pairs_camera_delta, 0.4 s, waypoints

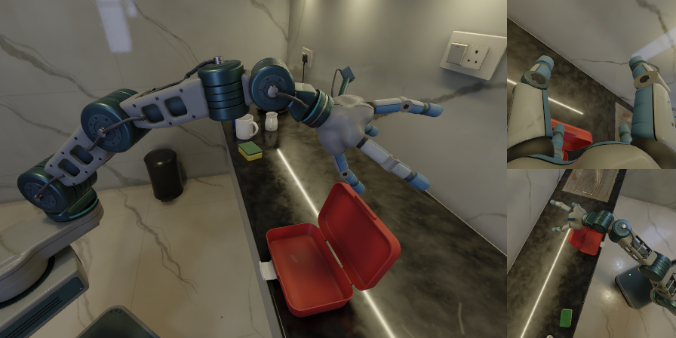R 257 -32 469, 88 40 26, 0 55 -83, 160, tips 0 -93 158, 93 0 158, 0 93 158, -93 0 158. Camera 534, 0 -83 -56

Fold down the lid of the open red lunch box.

position x=+66 y=+12 z=-7 rotation rx=+0.6 ry=-2.9 rz=-0.5 thumb thumb_x=+0 thumb_y=+0 thumb_z=+0 index index_x=+0 index_y=+0 index_z=+0 middle middle_x=+0 middle_y=+0 middle_z=+0 ring ring_x=+0 ring_y=+0 ring_z=+0
